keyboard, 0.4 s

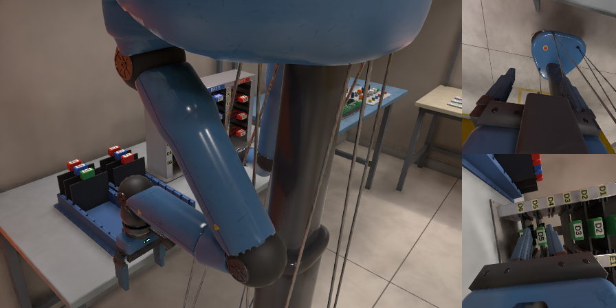R -106 671 1326, -98 4 22, -3 -100 2, 31. L -179 668 669, 0 100 0, 65 0 76, 94. Base. Camera 792, 2 45 89, 100 -5 0

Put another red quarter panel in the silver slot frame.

R> d17 r13 s37 k9 l13
